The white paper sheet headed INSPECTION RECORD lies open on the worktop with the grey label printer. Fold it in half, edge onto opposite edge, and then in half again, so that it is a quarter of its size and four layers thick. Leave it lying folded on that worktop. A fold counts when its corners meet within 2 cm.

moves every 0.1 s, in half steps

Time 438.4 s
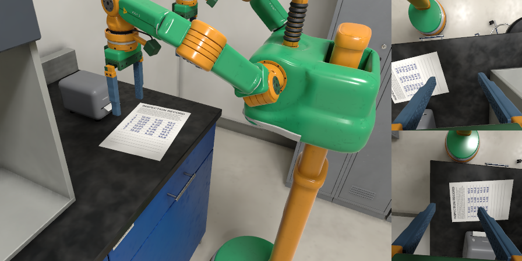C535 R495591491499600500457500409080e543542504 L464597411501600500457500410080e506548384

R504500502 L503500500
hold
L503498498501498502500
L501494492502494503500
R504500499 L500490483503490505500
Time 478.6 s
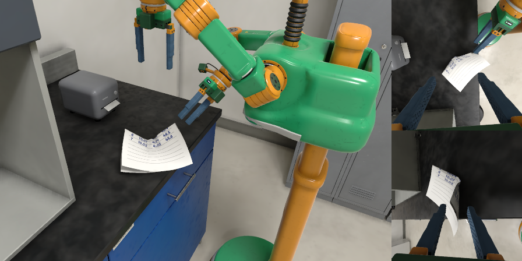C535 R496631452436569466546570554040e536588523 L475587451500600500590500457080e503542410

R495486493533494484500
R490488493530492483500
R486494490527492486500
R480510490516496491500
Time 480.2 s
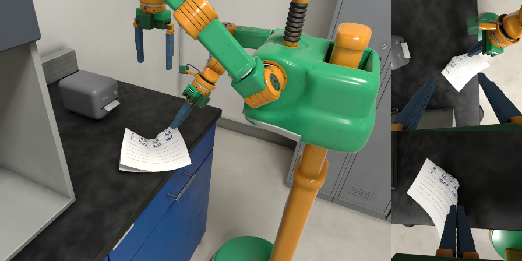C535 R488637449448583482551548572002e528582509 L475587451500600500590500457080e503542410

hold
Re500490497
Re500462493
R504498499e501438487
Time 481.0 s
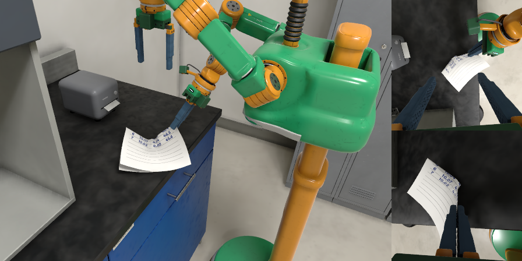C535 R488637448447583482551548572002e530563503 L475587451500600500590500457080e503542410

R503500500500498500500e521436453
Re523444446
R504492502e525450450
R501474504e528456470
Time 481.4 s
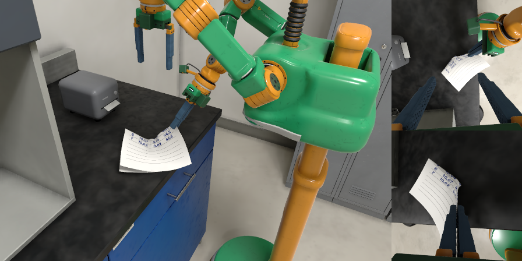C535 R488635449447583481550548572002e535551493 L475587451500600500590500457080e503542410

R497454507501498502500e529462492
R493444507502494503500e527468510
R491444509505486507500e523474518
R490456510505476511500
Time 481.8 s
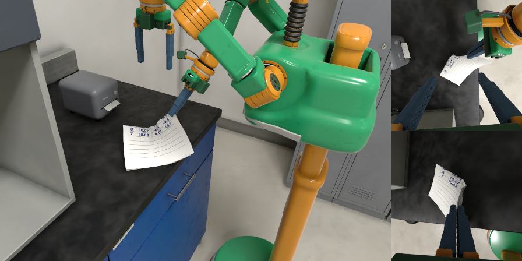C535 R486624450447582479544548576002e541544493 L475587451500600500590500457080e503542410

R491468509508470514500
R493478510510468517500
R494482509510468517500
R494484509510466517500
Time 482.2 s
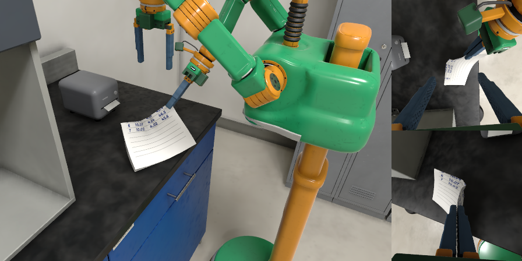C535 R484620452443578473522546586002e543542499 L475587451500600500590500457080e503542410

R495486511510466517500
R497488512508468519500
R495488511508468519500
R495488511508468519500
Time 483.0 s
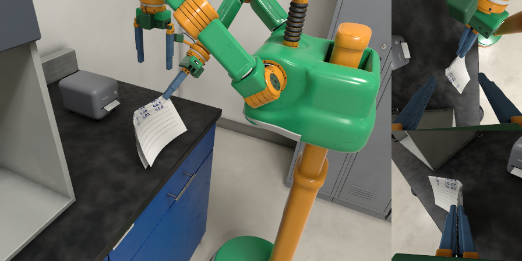C535 R480614456442566452466533588002e545545513 L475587451500600500590500457080e503542410

R492490516505468521500
R493490517504470519500
R493490517505470521500
R493492517504470522500
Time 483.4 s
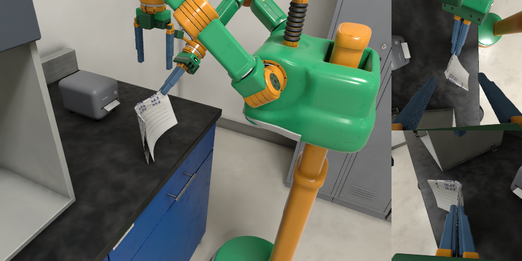C535 R478612459444560443445525580002e546549520 L475587451500600500590500457080e503542410

R493492517502470523500
R491492519501470522500
R491492521501470522500
R491494521501470522500
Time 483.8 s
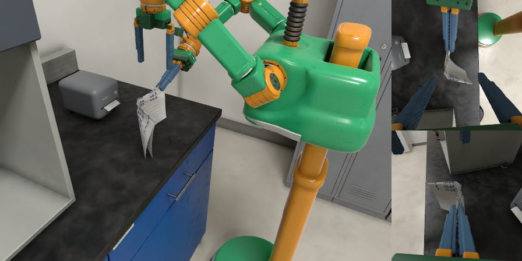C535 R476611464450551430424513563002e546556526 L475587451500600500590500457080e503542410

R491494521499470523500
R491496521499470523500
R494498519498476521500
R497500510499486513500
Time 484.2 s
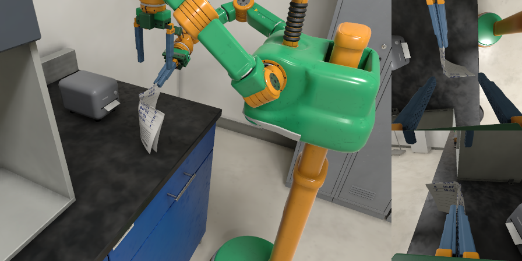C535 R474610468458543420412501547002e544564530 L475587451500600500590500457080e503542410

hold
hold
hold
hold
hold
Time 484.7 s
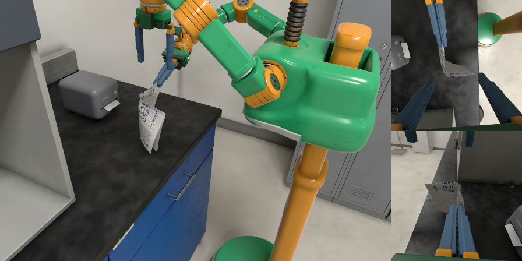C535 R474610468458543420411500546002e544565530 L475587451500600500590500457080e503542410

R503500500
hold
L502500496500510503500
L501502494500524507500
L500504493501532512500
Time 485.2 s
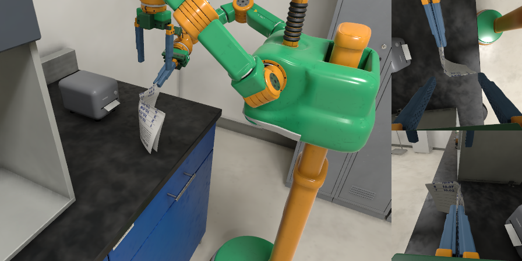C535 R474610468458543420411500546002e544565530 L475588450498600500587502450080e503542409

L500504493499534513500
L497506492501534512500
L497508492501534512500
L497510495503536510500
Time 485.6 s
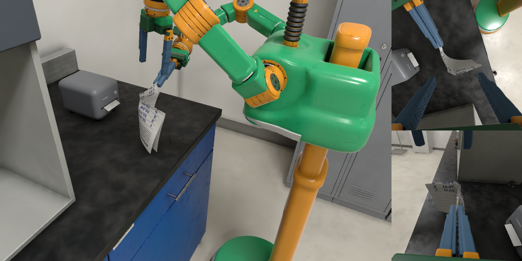C535 R474610468458543420411500546002e544565530 L474589449489599502571510430080e503543403

L497510495503536510500
L497512495504534509500
L497514495505534511500e500508473
L497516495505534511500
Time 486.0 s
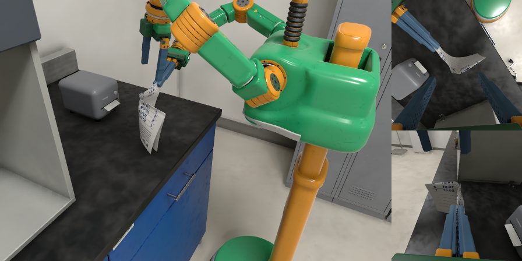C535 R474610468458543420411500546002e544565530 L472592448483598509550516415080e502545397

L495518496505534511500
L494524499506534508500
L493530500506534508500
L490542500506530508500
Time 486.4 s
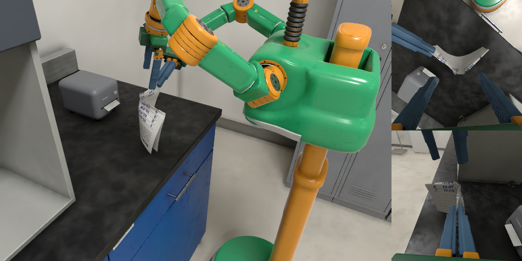C535 R474610468458543420411500546002e544565530 L471597448480596518526523406080e501549390

L488554504506524505500
L489558508504514502500
L488556511501506502500
L491550511
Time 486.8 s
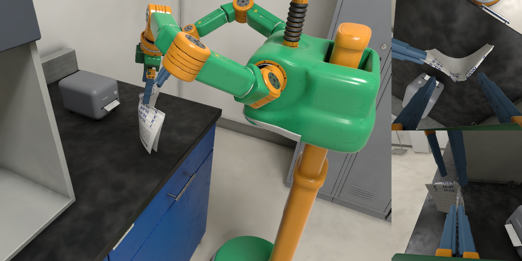C535 R473610468458543420411500546002e544565530 L468607449480595523514526405080e498555387

L494542512
L499526508
L501510504
hold
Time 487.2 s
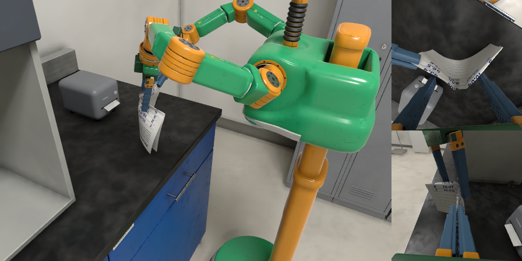C535 R473610468458543420411500546002e544565530 L466615451480595523514526404080e497557389

hold
L502504499493502500493
L500510497486504500500
L500508497488504501500
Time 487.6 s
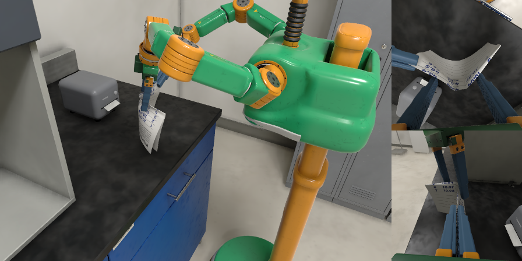C535 R474610468458543420411500546002e544565530 L466616450480596519512522403073e496557391

hold
hold
hold
L504500499500500500497
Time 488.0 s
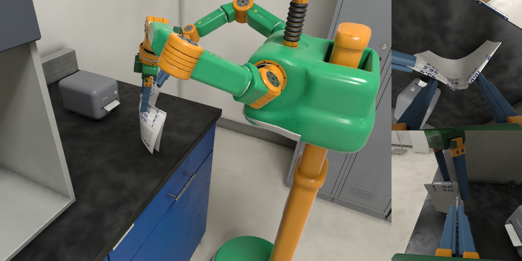C535 R474610468458543420411500546002e544565530 L466616450480596517511520403073e496557392

L503500500500500500497e501494504
L503500500
hold
L503498500500500500500
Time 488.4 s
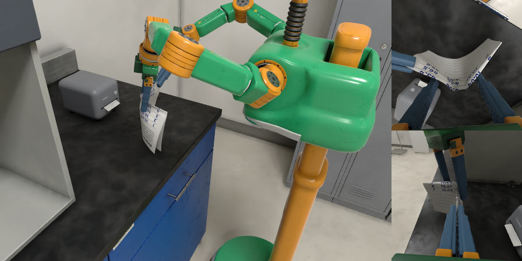C535 R473610468458543420411500546002e544565530 L466616450480596517511520403070e496556392

hold
hold
hold
hold
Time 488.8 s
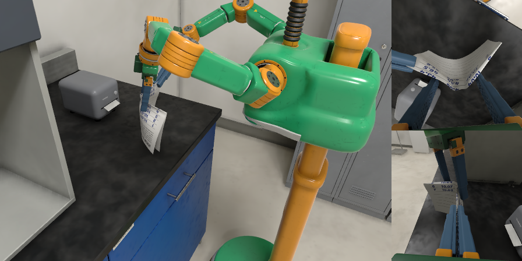C535 R474610468458543420411500546002e544565530 L466616450480596517512520403070e496556392

hold
R506500498500506500504 L507500503498486494493
R508498497500514500500 L511498505495472489500
R509498496498518501500 L512498506493466487500
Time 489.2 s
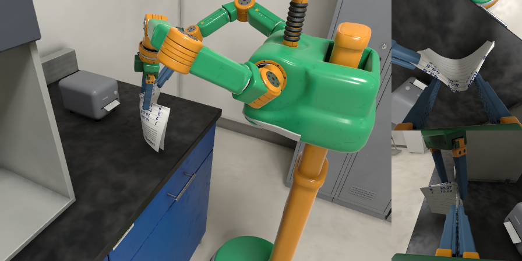C535 R474610468454543422414500551002e545564531 L467616450482597514522517404063e496555394

R510498497498520501500 L512498506495464486493
R509500496500518500500 L510498507495464486500
R510498493500518500500 L509498506495466486493
R510500493500518500500 L507498507495466486500
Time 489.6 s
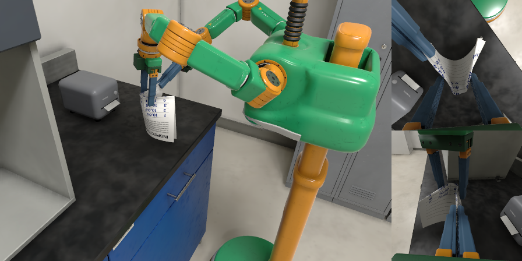C535 R476610467442542430423500564002e549564533 L468616452491599505550509414049e495553401

R508500494500518500500 L509498509495466486493
R508500494500518500500 L510498510495466486500
R508498494500518500500 L511498512495468489493
R508498497500512500500 L511500512497480492500
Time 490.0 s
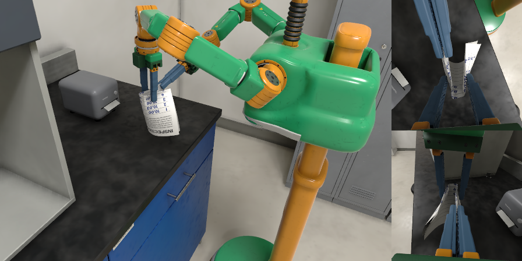C535 R477610466434543438432500573002e550565535 L470615454500600500569500428035e494554408

L510500507499492498493
L508500504
hold
hold
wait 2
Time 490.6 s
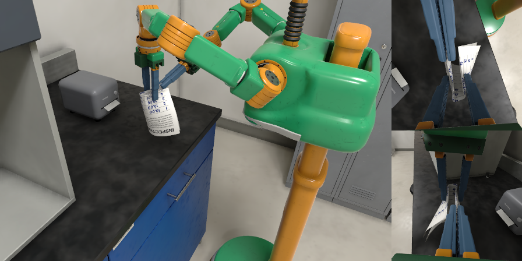C535 R477610466434543439432500573002e550565535 L471615455500600500570500429028e494553410

L502500499500500500503
hold
hold
L502500499500500500497
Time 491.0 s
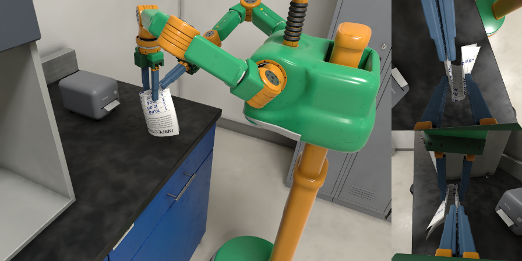C535 R477610466434543439432500573002e550565535 L471615455500600500570500429031e494553410

Le503496505
hold
hold
L503498498
hold
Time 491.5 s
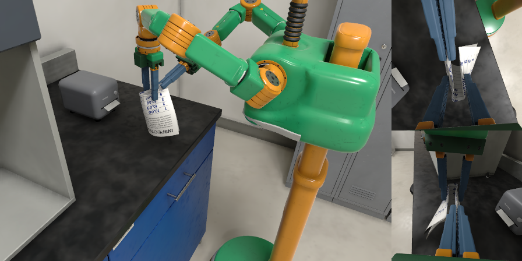C535 R477610466434543439432500573002e550565535 L471615455500600500570500429028e494553410

L502500499500500500503
R502500499498500501500 L503500500
R503500498493500505500 L503496500496500505500
R503498500488500511500 L502492499489500513497
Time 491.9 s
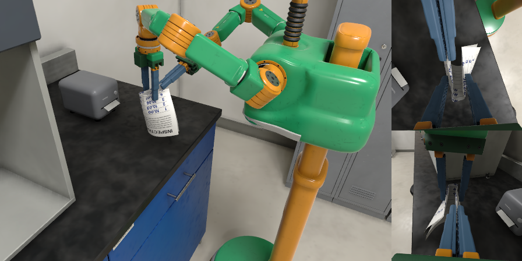C535 R477610465433541438432500573002e551567536 L470615455499600499570500429031e495552410

R504496502483500517500 L500486497484500519500
R504496502479500522500 L503484498481500521500
R503496500477502524500 L502484499477500524500
R503498500476502525500 L500484497475500523500
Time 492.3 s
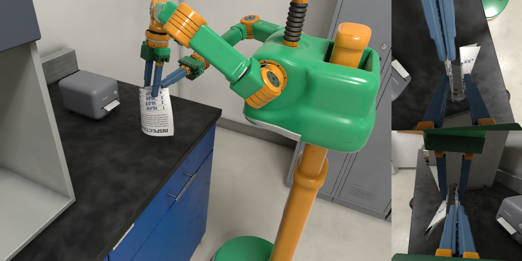C535 R477609465429522434432501573002e555586541 L470612455484598485570500429028e498548416

R502498499476500525500 L499482496477500524500
R502498499476500525500 L499482496477500524503
R500498497477502524500 L499482496477500524500
R500498497477502524500 L499482496479498522500
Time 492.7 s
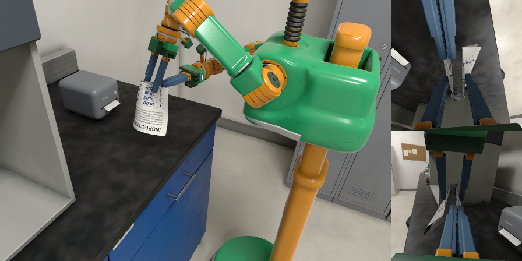C535 R477608465427498432432501573002e562608536 L470608455468589469570500428031e502545424

R499498496480502520500 L502484496480498520497
R499498496480502517500 L502486496483500517500
R499498496485500513500 L502488499486500515500
R500498497490500510500 L502488499490500510500
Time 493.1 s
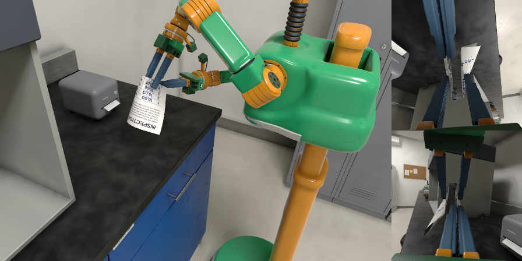C535 R476608465428480433432502573002e566621527 L470605454457580458570500429028e506545431

R500500497495502506500
L503498498498500501500
R502500499500500500500
hold
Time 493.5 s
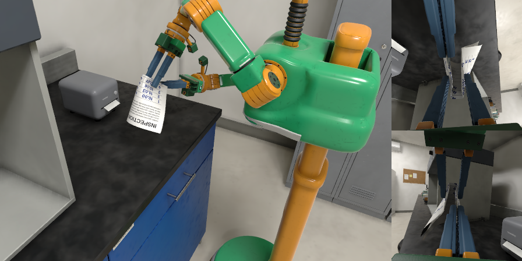C535 R476608465428476434432502573002e566623524 L470604454456578456570500429028e507545432

hold
hold
hold
R502500496 L500500497
hold
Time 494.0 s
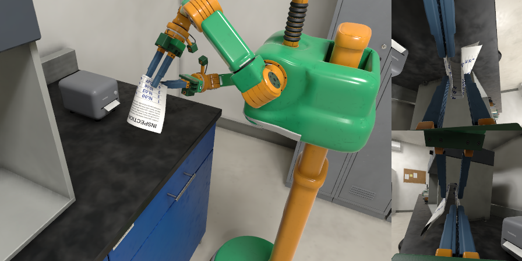C535 R476608465429476434432502573002e566623525 L470604454456578456570500429028e506545432

hold
R500498497
hold
hold
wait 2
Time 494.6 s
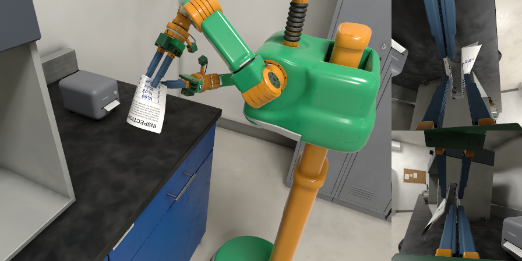C535 R476608465429476434432502573002e566623525 L470604454456578456570500429028e506545432

L501502502500500500493
L499502506
L497502507501500502493
hold
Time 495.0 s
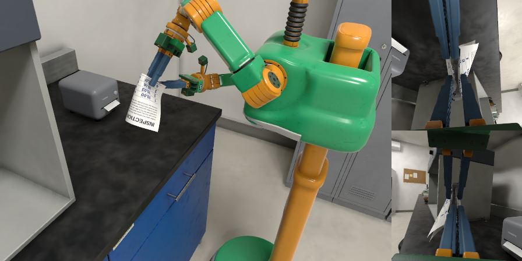C535 R476608465428476434432502573002e566623525 L469604456455578456570500429015e506546433

L500502500500502500494
hold
L503500498500500500497
R502500499
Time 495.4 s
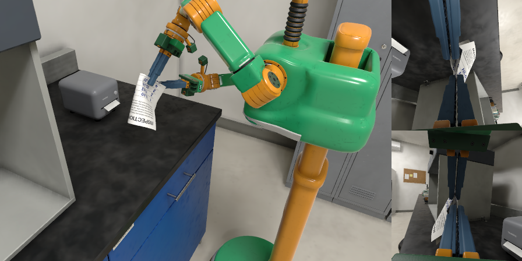C535 R476608465429476434432502573002e566623525 L469604456455578456570500429002e506546433

L502500499500500500497
Le505498504
hold
L503498498500500500504
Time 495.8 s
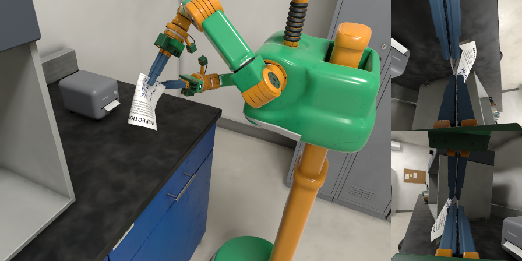C535 R476608465429476434432502573002e566623525 L469605456455578456570500429002e507545434

hold
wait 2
R502500499500500500511 L502500499500500500490
hold
hold
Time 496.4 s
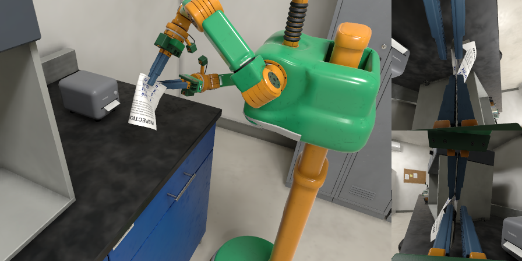C535 R476608465429476434432502573013e566623524 L469604456455578455570499429002e507545434

hold
R507500503
R522506516e519494516
R535512529502498499500
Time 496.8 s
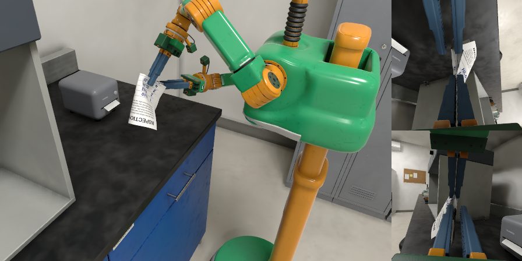C535 R478608466428476434432503573013e568622526 L469605456455578456570499429002e507545434

R535510529505492497500
R524506517510484493500 L502502496503500498500
R507502500516476488500 L499508488512500489500
R493500487520472486500 L498514480522500479500
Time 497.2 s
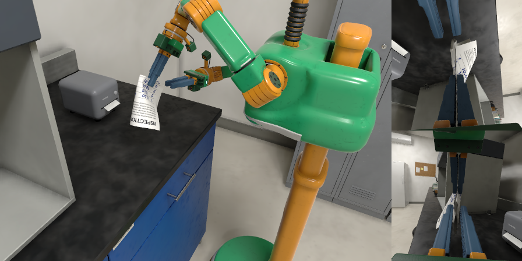C535 R483610470436487424423501564013e569615534 L469606455459582460570500429002e506545431

R486500480521472485500 L499516474526500474500
R485500479522472486500 L499516474526500474500
R484498477525470487500 L500516476525500473500
R484498477523474488500 L501518477525500473500
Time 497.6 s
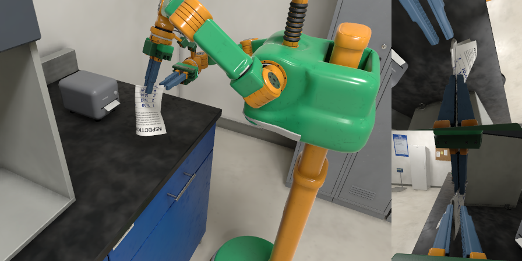C535 R479610466453506412412500547013e556602537 L468609450477595478570500428002e500546417

R490500485515486494500 L500518476526500474500
L500516476526500474500
R503498498500500500500 L501516477526500474500
L500514480521510475500
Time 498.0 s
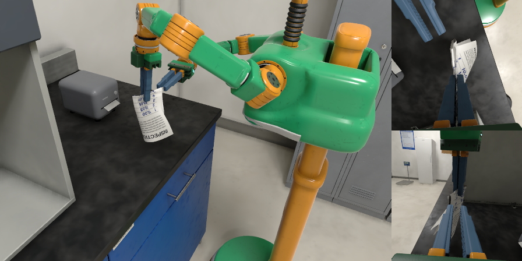C535 R478610465457511410410500543013e551598535 L468612446494600495570500428002e496551404

L501510487511548485500e490520480
L502504496502586496500e495510496
L503500500498606501500
L504498502498610501500
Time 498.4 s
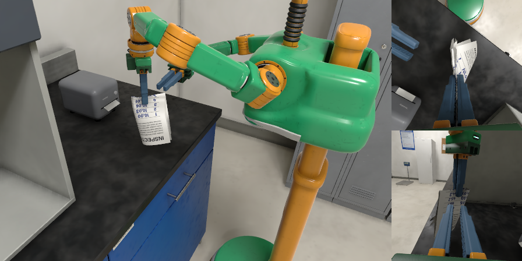C535 R478610465457510410410500543013e551598535 L468614444501600500516500401002e495554400

L503498500500610503500
L502500499500610503500e494508502
L503500498498612501500
L504500499498612501500
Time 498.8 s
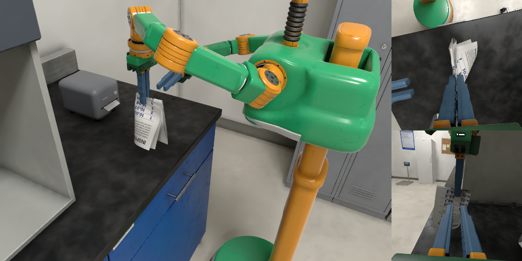C535 R478610465457510410410500543013e551598535 L468614444500600500440500420002e493557400

L503500500498610501500
L503500500500610503500e495508503
L503500500500610503500
L503498500500610500500
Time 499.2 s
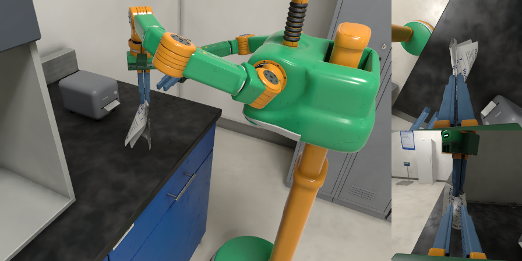C535 R478610465457510410410500543013e551598535 L468614444500600500401500487002e492559399

L502500499500610500500
L502500499498600501500e498506501
L503500500500562503500
hold
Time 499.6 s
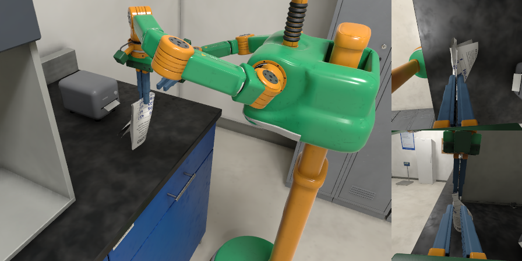C535 R477610465457510410410500543013e551598535 L468614444500600500410500543002e492560399

L504500499500504500500
hold
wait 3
L503498500
L504498502
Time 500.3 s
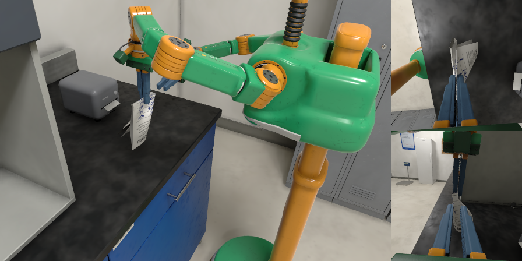C535 R478610465457510410410500543013e551598535 L468614444500600500410500543002e492560399

hold
hold
hold
R492502479500500500540
R481504457500500500540
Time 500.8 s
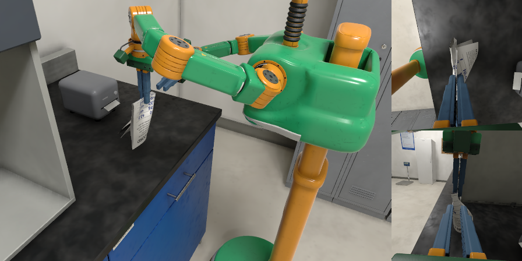C535 R477610463457510410410500543017e550598535 L468614445500600500410500543002e492560400

R475504444500500500539
R474504443
R477502447
R481500457
